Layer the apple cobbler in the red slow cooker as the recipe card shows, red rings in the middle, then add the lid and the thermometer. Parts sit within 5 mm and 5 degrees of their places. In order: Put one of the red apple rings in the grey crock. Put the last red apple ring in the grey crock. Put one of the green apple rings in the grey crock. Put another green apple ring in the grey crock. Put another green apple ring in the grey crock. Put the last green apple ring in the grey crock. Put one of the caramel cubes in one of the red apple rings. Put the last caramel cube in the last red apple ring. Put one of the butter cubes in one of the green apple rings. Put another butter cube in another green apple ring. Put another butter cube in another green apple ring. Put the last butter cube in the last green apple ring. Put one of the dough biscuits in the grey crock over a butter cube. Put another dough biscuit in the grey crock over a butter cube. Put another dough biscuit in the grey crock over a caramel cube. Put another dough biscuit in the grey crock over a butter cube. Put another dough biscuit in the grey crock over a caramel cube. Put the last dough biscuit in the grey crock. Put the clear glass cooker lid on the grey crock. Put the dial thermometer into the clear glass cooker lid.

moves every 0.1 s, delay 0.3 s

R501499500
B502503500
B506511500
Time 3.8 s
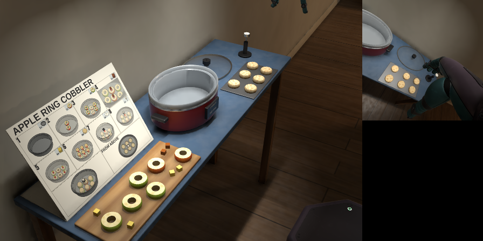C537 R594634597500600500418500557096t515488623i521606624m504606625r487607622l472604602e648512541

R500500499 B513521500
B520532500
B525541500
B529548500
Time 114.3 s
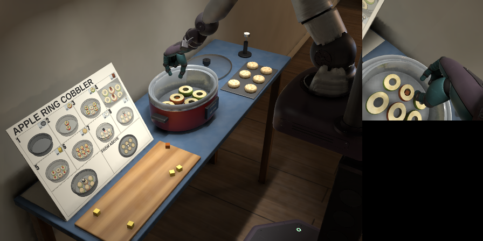C537 R492679561501600502411500546014t515526624i515568625m506543574r490540566l478539559e563554525

R493501436506484498500
R493505435506485498500
R493512436506485499500
R493518438505485499500
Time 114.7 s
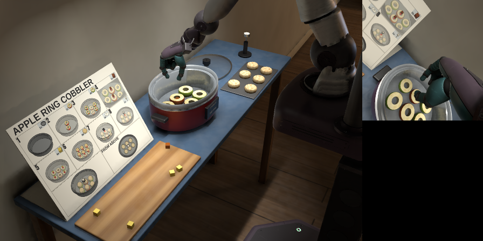C537 R490675543503600508405500530014t515526624i515568625m506543574r490540566l478539559e561550512

R495528444504486499500
R496537452503488500500
R497545462502491500500
R498551471501493500500
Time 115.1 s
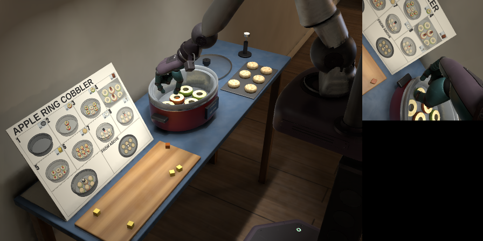C537 R487679523502599515401500514014t515526624i515568625m506543574r490540566l478539559e554551499

R498553480500495500500
R498553487
R499548492499498501500
R501540495
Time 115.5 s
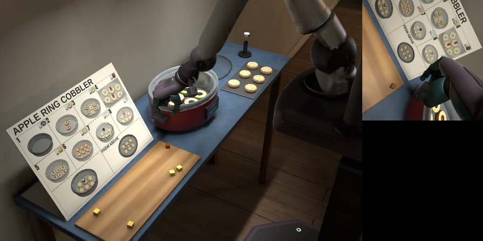C537 R486693511501598518400501504014t515526624i515568625m506543574r490540566l478539559e541561494

R502527498500499501500
hold
R502506500
hold
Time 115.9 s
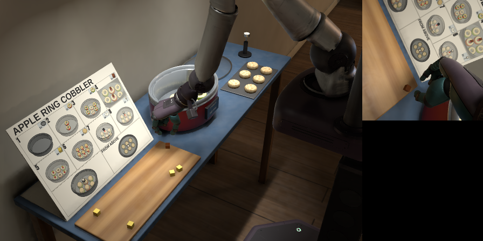C537 R485708509501599517400500502014t515526624i515568625m506543574r490540566l478539559e531571495

R501500500
hold
hold
R501501500
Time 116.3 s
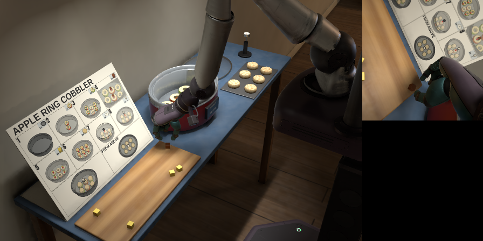C537 R485710508500598517400500501014t515526624i515568625m506543574r490540566l478539559e530573495

R501504500
R502507500
R502510500500499500500
R503512500
R502512500
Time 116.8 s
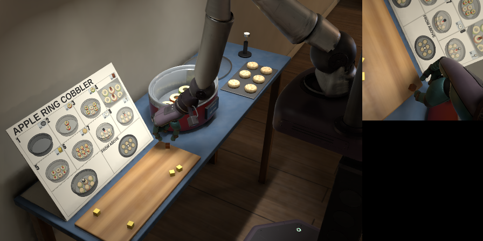C537 R485711508500598517400500501014t515526624i515568625m506543574r490540566l478539559e529574495

R502511500
R501508501
R501505501
hold
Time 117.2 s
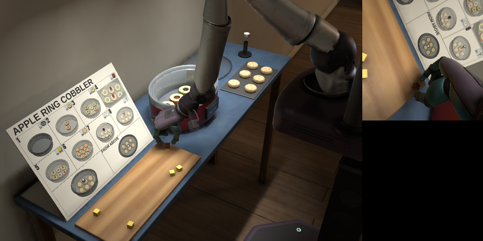C537 R485715508500598517400500501014t515526624i515568625m506543574r490540566l478539559e527577496

hold
hold
Rt500502500i500496500
Rt500504500i500495500
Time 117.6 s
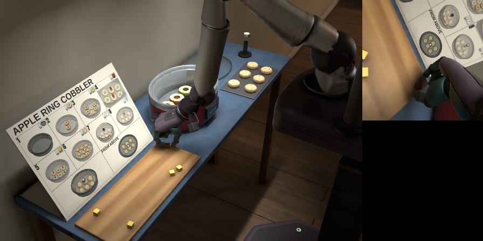C537 R485717508500598517400500501014t515526624i515568625m506543574r490540566l478539559e526578496

Ri500495500
Rt500503500i501495500
Rt500503500i501495500
Ri501494500
Rt500503500i500495500
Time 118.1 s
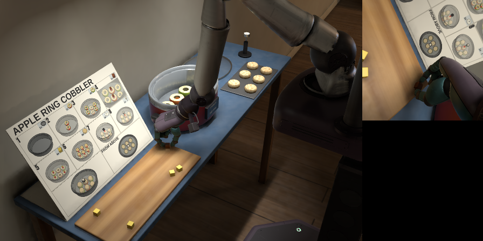C537 R485717508500598517400500501008t515530624i515563626m506543574r490540566l478539559e526578496

Rt499500500i500498499
Rt500505499i500495498m500500499r500500498l501500499
Rt501507498i501494497m501500497r500500497l501500497
Rt501508498i501493498
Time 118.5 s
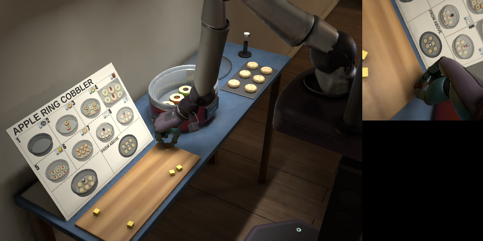C537 R485717508500598517400500501005t515531624i516559626m506543574r490540566l478539559e526578496

Rm500500497r500500497l501500497
Rm500500497r500500497
Rm500500497l500500498
Rm500500497r500501497l500501498
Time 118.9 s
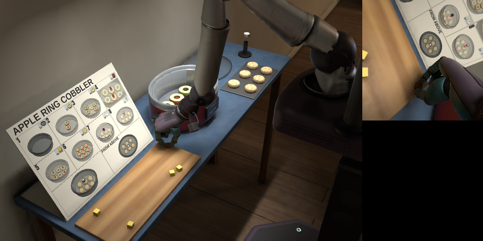C537 R485717508500598517400500501004t515532624i516558625m507543571r490540563l479539556e526578496

hold
Ri501494498m500500497r500501498l500501498
R502499500
R502491500
R503480501m500501498r500501499l500501499
R502465502500501500500
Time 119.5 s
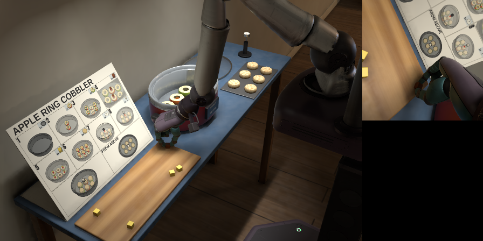C537 R485717508500598517400500501004t515532624i516558625m507544566r490541559l479540553e526578496

R503455505
R503445507500503500500
R505440509500504500500
R506438514500507500500
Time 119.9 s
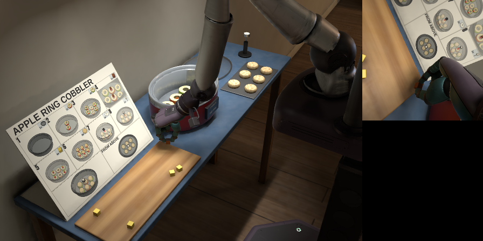C537 R486708509500598517400500501004t515532624i516558625m507545564r490542558l478541552e531571496

R509439519500509500500
R513446528500512500500
R518455537500514500500
R521466547500516500500
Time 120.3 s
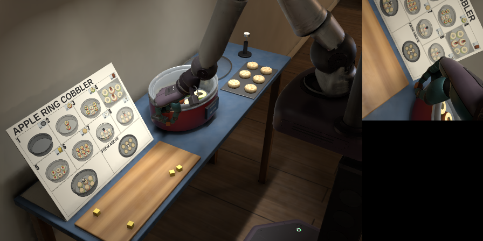C537 R487690513501598517400500507004t515532624i516558625m507545564r490542558l478541552e546557494

R523475554500517500500
R524483558500518500500
R525490559500518500500
R524495560500518500500
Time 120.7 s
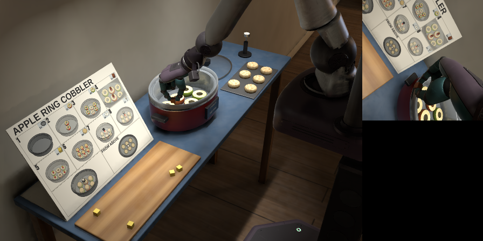C537 R492678526504598517403500523004t515532624i516558625m507545564r490542558l478541552e557549494

R524500561500517500500
R523508559500516500500
R523518554500515500500
R519533541500511500500
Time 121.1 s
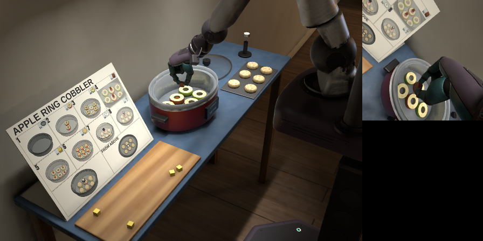C537 R500675544507599516409500541004t515532624i516558625m507545564r490542558l478541552e559549500

R514547526501507500500
R509556513
R505556505
R503549502500501500500
